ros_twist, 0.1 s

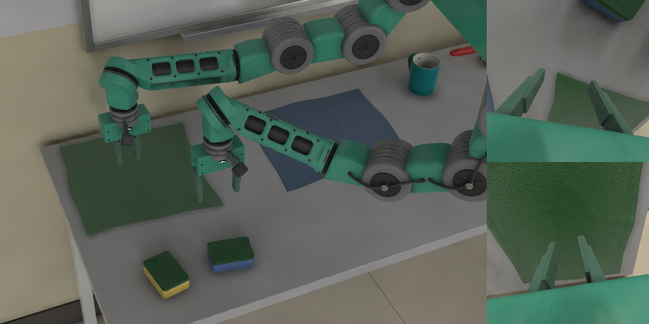R 631 -269 65, 0 0 -100, 99 16 0, 34. L 453 -107 66, 0 0 -100, 99 13 0, 80. Base. Camera 808 1190 1356, -23 -71 -66, -96 28 3

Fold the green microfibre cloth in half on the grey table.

right_twist: {linear: {x: 0.000, y: 0.000, z: 0.000}, angular: {x: 0.00, y: 0.00, z: 0.00}}
right_gripper: {position: 0.034}
left_twist: {linear: {x: 0.000, y: 0.000, z: 0.000}, angular: {x: 0.00, y: 0.00, z: 0.00}}
left_gripper: {position: 0.080}
cmd_vel: {linear: {x: 0.193, y: -0.021}, angular: {z: -0.23}}
